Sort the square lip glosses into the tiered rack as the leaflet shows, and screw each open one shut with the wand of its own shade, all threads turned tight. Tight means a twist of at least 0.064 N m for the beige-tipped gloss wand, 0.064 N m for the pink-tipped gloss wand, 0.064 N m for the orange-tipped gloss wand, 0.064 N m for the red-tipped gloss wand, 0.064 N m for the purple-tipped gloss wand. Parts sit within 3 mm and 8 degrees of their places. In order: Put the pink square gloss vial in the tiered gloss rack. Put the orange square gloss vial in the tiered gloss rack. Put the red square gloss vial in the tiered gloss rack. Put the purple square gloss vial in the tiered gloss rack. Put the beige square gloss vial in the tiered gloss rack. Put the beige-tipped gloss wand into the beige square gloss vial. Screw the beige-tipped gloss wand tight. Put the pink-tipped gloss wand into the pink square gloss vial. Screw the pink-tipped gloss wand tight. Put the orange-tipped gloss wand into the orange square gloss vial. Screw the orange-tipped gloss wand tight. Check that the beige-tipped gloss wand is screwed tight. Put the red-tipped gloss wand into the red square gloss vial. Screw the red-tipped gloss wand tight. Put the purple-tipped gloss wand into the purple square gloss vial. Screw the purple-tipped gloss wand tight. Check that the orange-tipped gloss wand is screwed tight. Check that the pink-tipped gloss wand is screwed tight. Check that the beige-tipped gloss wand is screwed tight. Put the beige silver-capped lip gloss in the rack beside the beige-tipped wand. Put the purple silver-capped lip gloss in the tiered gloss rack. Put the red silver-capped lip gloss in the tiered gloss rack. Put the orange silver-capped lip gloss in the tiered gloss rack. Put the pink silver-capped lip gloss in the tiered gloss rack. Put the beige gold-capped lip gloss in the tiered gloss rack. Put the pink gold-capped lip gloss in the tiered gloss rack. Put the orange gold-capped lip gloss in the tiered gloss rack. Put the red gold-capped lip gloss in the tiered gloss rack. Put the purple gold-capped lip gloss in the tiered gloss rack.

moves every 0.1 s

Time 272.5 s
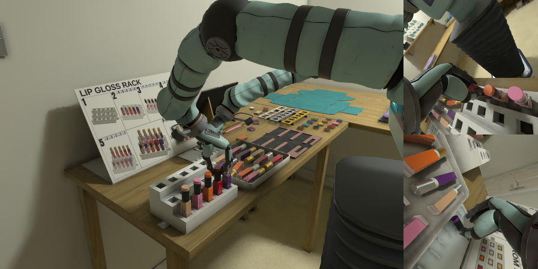C521 R504605486472593525434500425025t512521605i518559606m503558606e598537505 L510590418500600499400500494010t517472604i518448606m504451605e512504366

Lt495491497i499511497m500502499
Lt495489496i499511496
Lm500502499
Lt494489496
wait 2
L500498498
hold
Lt495491497i499509497
Lt498497499i500503499m500501500
Lt500501500i500499500m500499500
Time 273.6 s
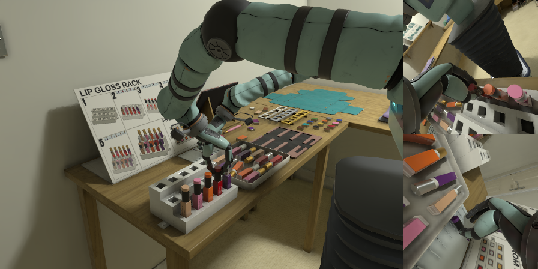C521 R504605486472593525434500425025t512521605i518559606m503558606e598537505 L510590417500600499400500495010t516472604i519448606m503451605e512504367

Lt500501500i500499500
Lt500502500i500499500m500498500
Lt499502500i500498500m500497500
Lt499505500i500495500m500494500
Lt498505500m500493500
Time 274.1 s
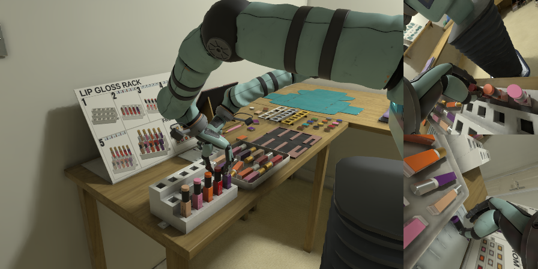C521 R504605486472593525434500425025t512521605i518559606m503558606e598537505 L510590417500600499400500495017t516476604i519445606m503447605e512504367

Lt498503500i499498499m501495500
Lt498501500
Li499500500
Lt499500500
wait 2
L501499499500482500500
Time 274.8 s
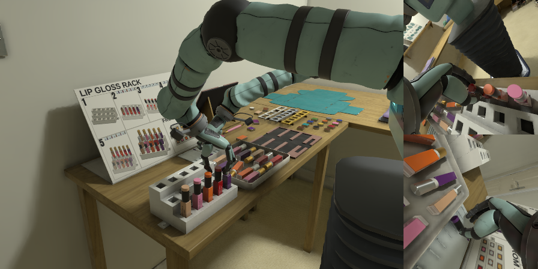C521 R504605486472593525434500425025t512521605i518559606m503558606e598537505 L510590417500600499400500495024t513479604i518442606m504442605e512504367

L502499499500464501500
L502498498500458500500
L501498498501457500500
L501498499501457500500
L501498499500457500500
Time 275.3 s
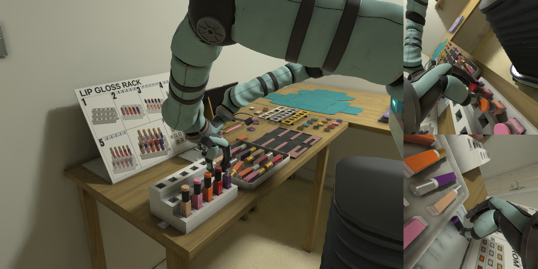C521 R504605486472593525434500425025t512521605i518559606m503558606e598537505 L510590418500600499431500428024t513479604i518442606m504442605e508496353

L501498499500456500500
L501498500501457500500
L501498500501457500500
L501499499500457500500
L501499499500457500500
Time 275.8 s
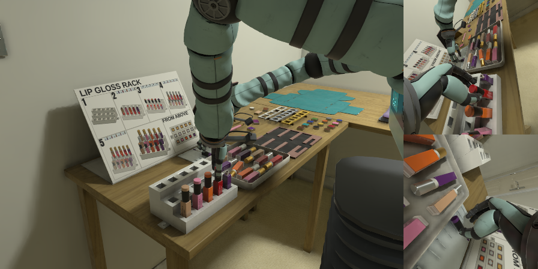C521 R504605486472593525434500425025t512521605i518559606m503558606e598537505 L510590418501600499508499400024t513479604i518442606m504442605e509489349

L501498500500458501500e505498513
Re498500498 L501498500500458501500
L501499500500457501500
L501498500500457501500e508504525
L501501499499459500500
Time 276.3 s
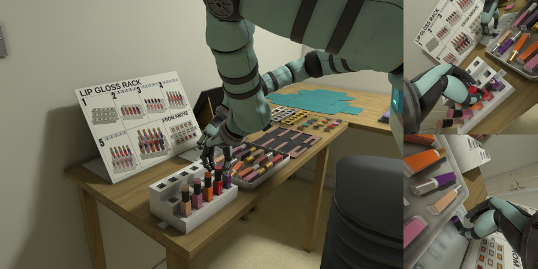C521 R504605486472593525434500425025t512521605i518559606m503558606e598537505 L510590419501600500578499438024t513479604i518442606m504442605e512489358

L500499499499466500500
L501499500500474501500
L501498499500483501500
L501498499500489501500
hold
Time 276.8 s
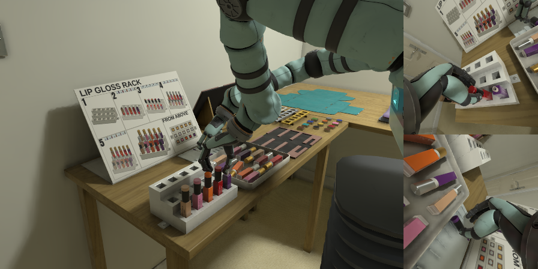C521 R504605486472593525434500425025t512521605i518559606m503558606e598537505 L510590419501600500598500478024t513479604i518442606m504442605e517489368

L501499499500499500500
hold
hold
L500499498
Lt500498500i500504500m500502500
Lt500496500i500506500m500504500
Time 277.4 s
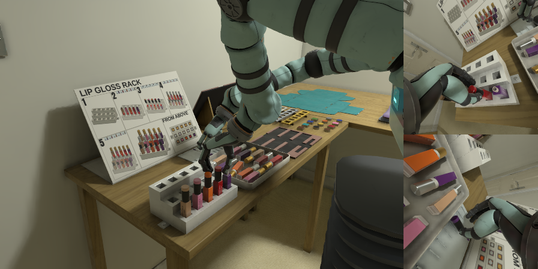C521 R504605486472593525434500425025t512521605i518559606m503558606e598537505 L509590419501600500598499479022t513478604i518444606m504443605e517489368

Li500506500m500504500
Lt499496500i500506499m500504500
Lt499497500i500506499m500504500
Lt500501500i500502500m500504500
L500498498500501500500i500499500m500505500
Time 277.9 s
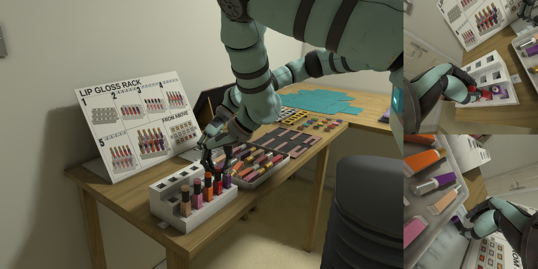C521 R504605486472593525434500425025t512521605i518559606m503558606e598537505 L509590419501600500598499479014t513476605i518450606m504449605e517489368

L501498498500511500500t500501500i500499500m500503500
L501499498500522500500t500490498i500506498m500501499
L501499498500526500500t501483495i500510497m500502498
L501498498500527500500t501481494i499511496m500504498
L501498498501527500500t500482493i499512495m500506497
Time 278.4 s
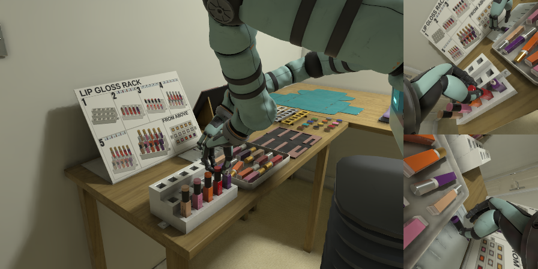C521 R504605486472593525434500425025t512521605i518559606m503558606e598537505 L510590418500600499580499440009t515473604i518451605m503450605e512490359

L501499498501525500500t499481493i499514494
L501499498500516500500
L500498498t496483493m501506497
hold
hold
Lt494484493
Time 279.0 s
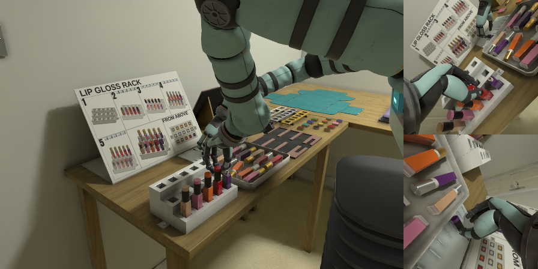C521 R504605486472593525434500425025t512521605i518559606m503558606e598537505 L510590418500600500567499426007t517471603i519452605m503450604e509491353

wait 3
Lt493484494
Lt496487496i498510496m501505498
Lt497495498i499504498m500502499
Lt500500499i500499500m500499500
Lt500501500i501499500m500499500
Lt500501500i501498500m500499500
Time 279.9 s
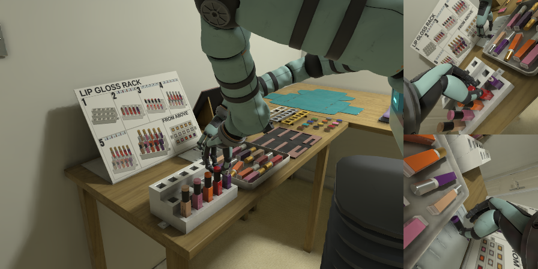C521 R504605486472593525434500425025t512521605i518559606m503558606e598537505 L510590418500600500567499426011t517473603i519451605m503449605e509491353

Lt500502500i500497500m500498500
Lt500504500i500494500m500495500
Lt498505501i499493501m500495500
Lt497503501
Lt497502500
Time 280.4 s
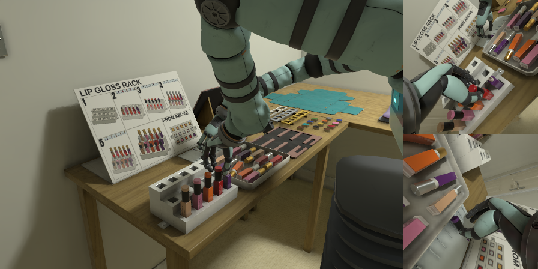C521 R504605486472593525434500425025t512521605i518559606m503558606e598537505 L510590418500600500567499426022t516478604i519444605m503443605e509491353

Lt497501500
Li499499500
hold
hold
L501497499
L501494499
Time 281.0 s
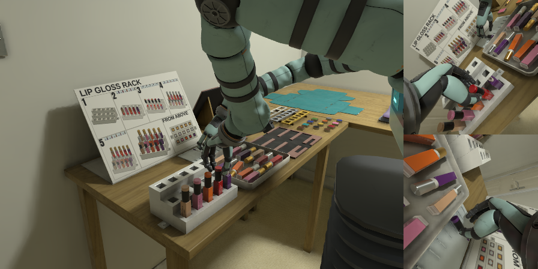C521 R504605486472593525434500425025t512521605i518559606m503558606e598537505 L510590418500600500567499426024t513479604i517443606m503443605e510491353

L501489499
L500486498
R501500498 L498483495e504484494
R501502498 L494481490
R501505498 L488486484500501499500
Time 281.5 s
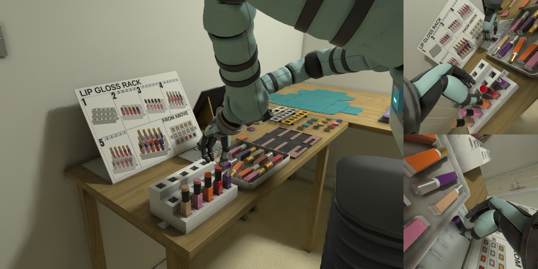C521 R504606486472593525434500425025t512521605i518559606m503558606e597537505 L508582416500600500567500426024t513479604i517443606m503443605e511484350

R501507498501499501500 L484492479
R500508498 L482495478
R500507498 L483497480e498498481
R501505499 L488498485500501500500
R501503499 L494498491
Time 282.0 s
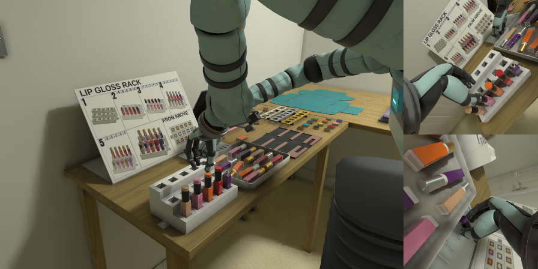C521 R504611486471592525434500425025t512521605i518559606m503558606e597541504 L499580406501600500566499425024t513479604i517443606m503443605e510482338

R501500499 L498498496
hold
hold
Rt500504500i500496500m500497500
Rt500506500i500493500m500494500
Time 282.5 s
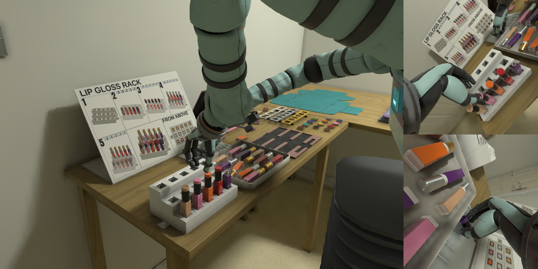C521 R504611485471592525434500425022t513522605i518557606m503556606e597541504 L499580405501600500566499425024t513479604i517443606m503443605e510482337

Rt500506500
Rt500506499i500492499m500494499
Rt500501499i500492499
Rt500505499i500496499m500499500
Rt501510497i500495498m500499499
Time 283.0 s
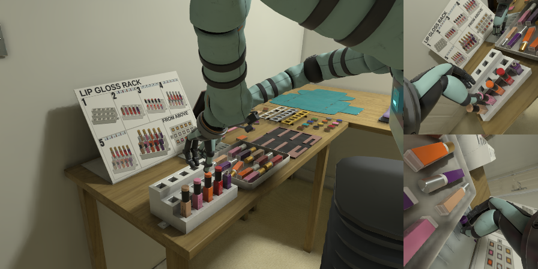C521 R504611485471592525434500425014t512525605i517551606m503552606e597541504 L499580405501600500566499425024t513479604i517443606m503443605e510482337

Rt501515496i500494497m500498499
Ri500493497m500497498
Rt501512496i500492497
Rm500496499
hold
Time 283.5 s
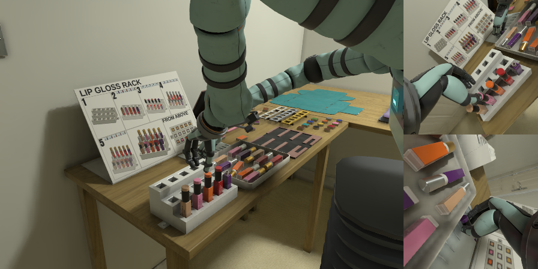C521 R504611486471592525434500425013t512527604i518552605m503552605e597541504 L499580406501600500566499425024t513479604i517443606m503443605e510482337

hold
R501497499
R501493499
R501487499t501510497i499493498
R501481498t501508498i499494499m501497499
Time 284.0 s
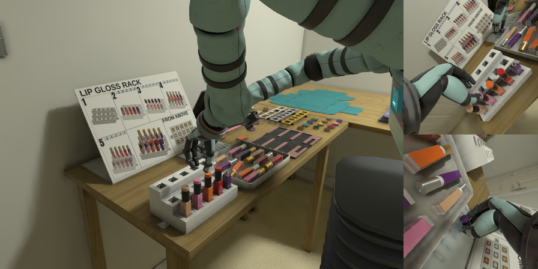C521 R504608486471592525434500425013t512527604i518552605m503552606e598539505 L499580406501600500566499425024t513479604i517443606m503443605e510482337

R501476496497502498500
R502474494494503497500
R501471491490505496500
R501469489487507494500
R502469487485507494500
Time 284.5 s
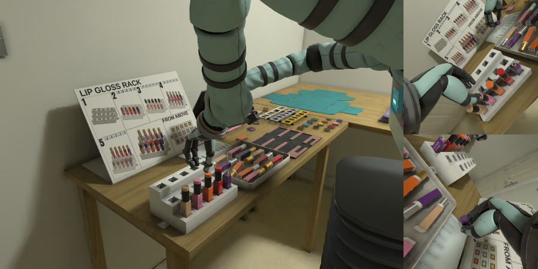C521 R505593481480597511427493432013t513526604i517552606m504552606e598532507 L499580406501600500566499425024t513479604i517443606m503443605e510482337

R503471487485507494500t501510498i500493498
R505476485486507493500t501511497m500496498
R506482483486507493500t501512496i500492497e499492500
R507487481485507494500
R508490479485507494500
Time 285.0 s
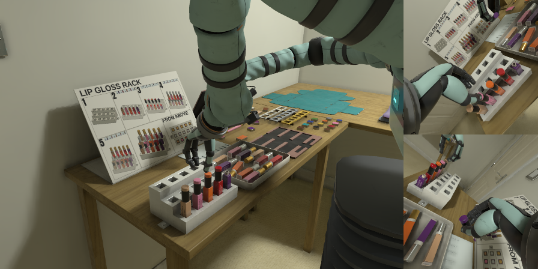C521 R508583471492599485417485446013t513526604i518551605m504552605e599527508 L499580406501600500566499425024t513479604i517443606m503443605e510482337

R508492480485507494500
R508492480485507494500
R509492479486507494500
R509493479486507494500
R509493479485508494500
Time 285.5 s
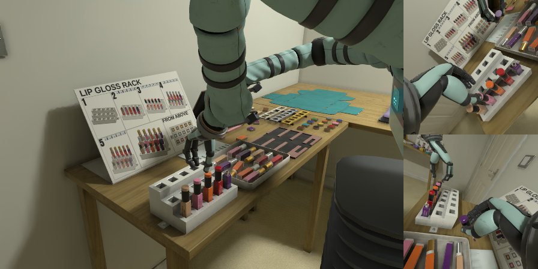C521 R513579459499591459409483463013t513526604i518551605m504552605e602527509 L499580406501600500566499425024t513479604i517443606m503443605e510482337

R509492479485507494500
R508492479485507494500
R509493479486507493500
R510493479486507493500
R509493478485507494500t502510497i499494498m500497499
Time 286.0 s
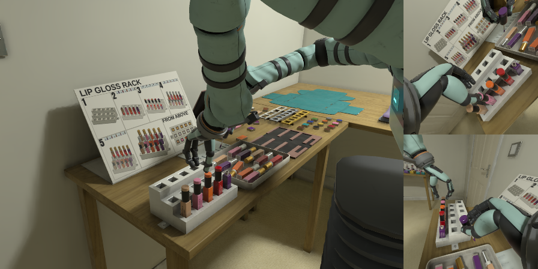C521 R517575447502576435403487481013t513526604i518551605m504552605e604528509 L499580406501600500566499425024t513479604i517443606m503443605e510482337

R509493479485507494500t502511497i499493498e502502500
R509493479486507494500
R506495479486507495500t502509498i500494498
R504498479487507495500m500498499
R500502479490505495500t501509498
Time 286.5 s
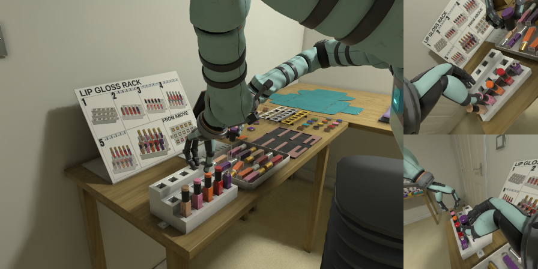C521 R520573435499556417400494497013t514526605i518552605m504552605e605529509 L499580406501600500566499425024t513479604i517443606m503443605e510482337

R496505479492503497500
R494507480494503498500
R493508482495503498500
R494506486496502498500
R497502491497502499500
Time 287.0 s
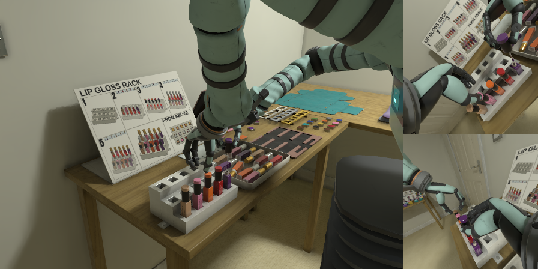C521 R516577426498547412400499502013t513526605i518552605m504552605e598535506 L499580406501600500566499425024t513479604i517443606m503443605e510482337

R499500496499501500500
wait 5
R501499499
hold
hold
R501499500
R501500500499500499500
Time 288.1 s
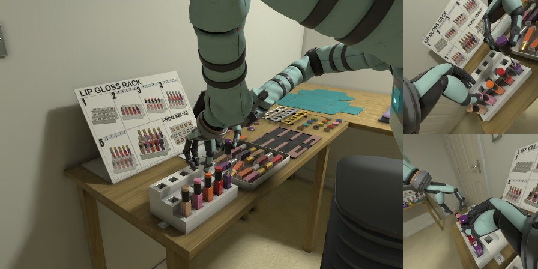C521 R516577426497546411400499502013t513526605i518552605m504552605e598536505 L499580406501600500566499425024t513479604i517443606m503443605e510482337

R501500500
R501499499500500500500
R501500499
R501501499
R501502499
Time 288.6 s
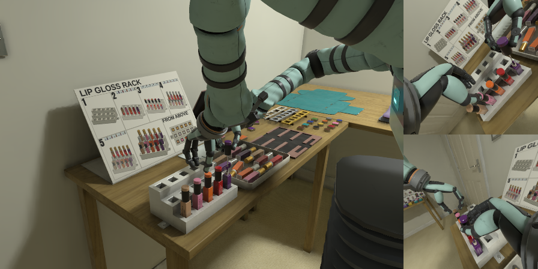C521 R516578426498546411400500502013t513526605i518552605m504552605e598537505 L499580406501600500566499425024t513479604i517443606m503443605e510482337

R501502499
R501502499
R501502499
hold
hold
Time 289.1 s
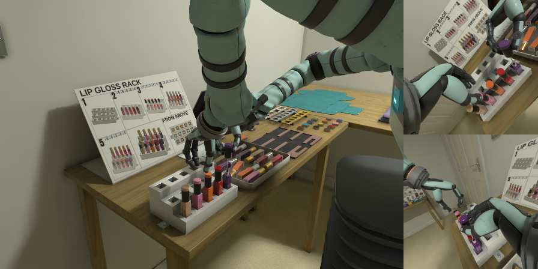C521 R516580426498546411400500502013t513526605i518552605m504552605e599539505 L499580406501600500566499425024t513479604i517443606m503443605e510482337

hold
R500500499
R500503499501500500500
R501505499
R501507499t500509497
R501508499
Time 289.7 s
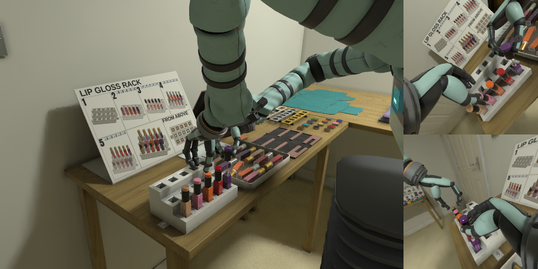C521 R516583426498546411400500502013t513526605i518552605m504552605e599541504 L499580406501600500566499425024t513479604i517443606m503443605e510482337

R501509499
R501510499
R500509499
R500508499
R501508500
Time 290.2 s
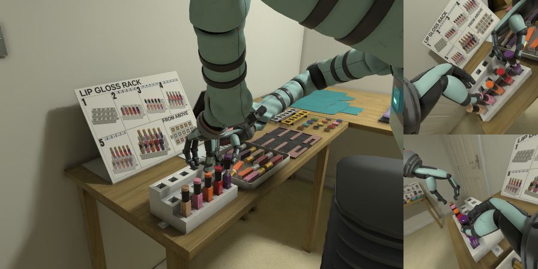C521 R516589426498546411400500502013t513526604i518552605m504552605e600547502 L499580406501600500566499425024t513479604i517443606m503443605e510482337

R501506499
R500504499
R500503499
R501501499
hold
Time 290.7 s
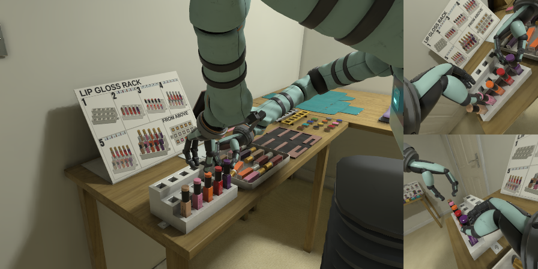C521 R516592426498546411400500502013t513526604i518552605m504552605e600550501 L499580406501600500566499425024t513479604i517443606m503443605e510482337

R501499499
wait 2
Rt500507499i499496499
Rt500502500i500499500m500499500
Rt500499500i500501500m500501500
Ri500501500m500502500
Rt500498500i500502500m500502500
Rt500498500i500502500m500503500
Rt500494500i500506500m500506500
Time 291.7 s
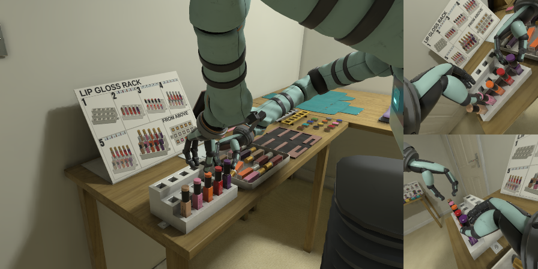C521 R516592426498546411400500502019t513523605i518555606m504555605e601550501 L499580406501600500566499425024t513479604i517443606m503443605e510482337

Rt500495500
hold
hold
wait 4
R501496502
R501494506
